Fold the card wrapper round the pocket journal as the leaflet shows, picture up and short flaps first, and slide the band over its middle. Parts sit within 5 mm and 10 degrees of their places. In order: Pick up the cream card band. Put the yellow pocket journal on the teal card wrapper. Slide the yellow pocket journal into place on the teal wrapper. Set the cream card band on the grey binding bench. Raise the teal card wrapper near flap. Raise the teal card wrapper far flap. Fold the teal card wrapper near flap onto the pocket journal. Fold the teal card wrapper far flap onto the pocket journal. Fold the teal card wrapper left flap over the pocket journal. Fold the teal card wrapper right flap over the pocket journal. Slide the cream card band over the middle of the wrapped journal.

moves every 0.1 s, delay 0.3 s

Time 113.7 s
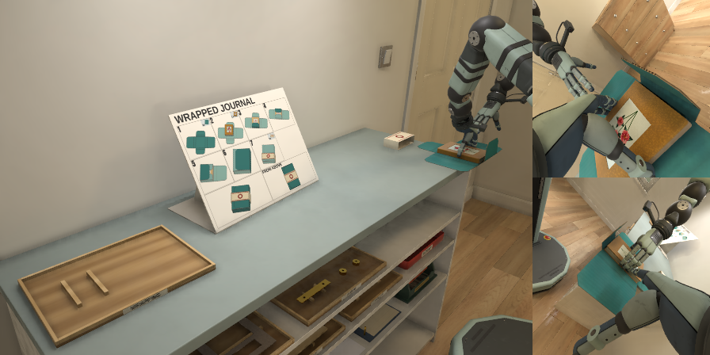C524 R705622639501600499419500441081t525474596i522619584m504629586r485622581e758521623 L675629604500600501428500431081t513518600i518404601m504404602r490404599e646525547

R479506516501508501500
R479507515501508500500
R479508514500508500500
R481511511500507500500
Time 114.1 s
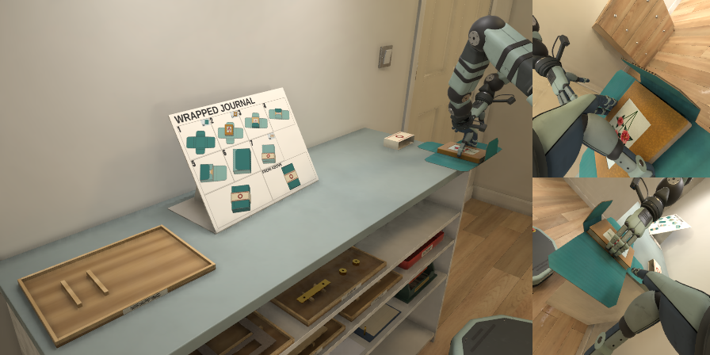C524 R696624647500600500414500448081t515474596i522619584m504629586r485622581e754526626 L675629604500600501428500431081t513518600i518404601m504404602r490404599e646525547

R484515507501505501500
R487519501
R490523496500501500500
R492523494
